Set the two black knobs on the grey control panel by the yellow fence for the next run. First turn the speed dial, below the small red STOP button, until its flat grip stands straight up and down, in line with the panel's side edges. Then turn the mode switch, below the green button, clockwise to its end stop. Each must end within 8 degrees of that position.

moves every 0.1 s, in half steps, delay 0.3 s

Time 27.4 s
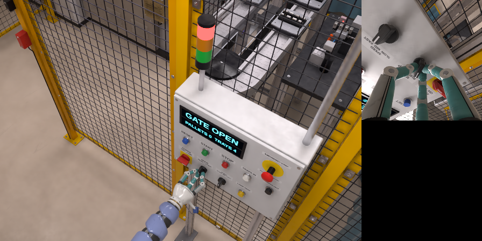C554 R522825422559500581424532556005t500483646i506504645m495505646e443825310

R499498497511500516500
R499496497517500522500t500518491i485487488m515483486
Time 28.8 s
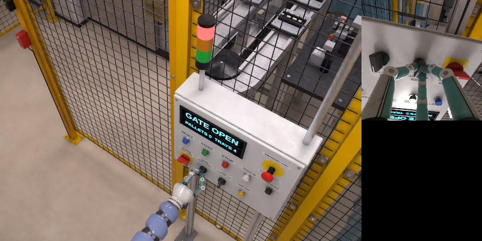C554 R522824422559500581425461554005t500483646i506504646m495505646e443825310

R500498496516500521500
R500498496514500520500
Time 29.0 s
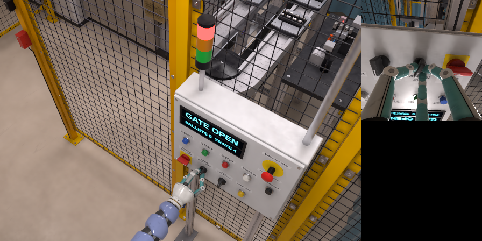C554 R522824422559500581428454552005t500483646i506504646m495505646e443825310

R500498496511500516500
R500498496511502513500
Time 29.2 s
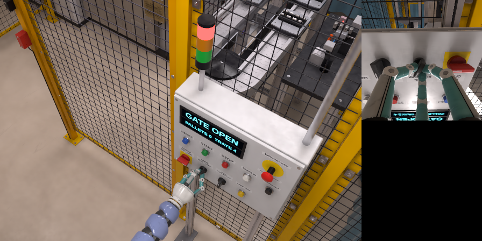C554 R522823422559500581431447550005t500483646i506504646m495505646e443825310

R500498496509502512500i488486490
R500498496507502511500
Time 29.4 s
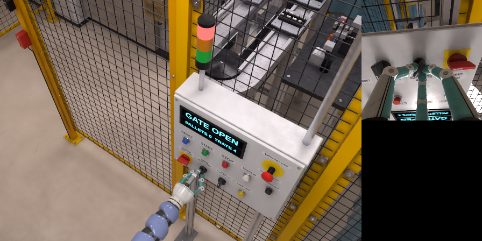C554 R522823422559500581434442548005t500483646i506505646m494504646e444825310

R499498497507500511500
R499498497508500510500
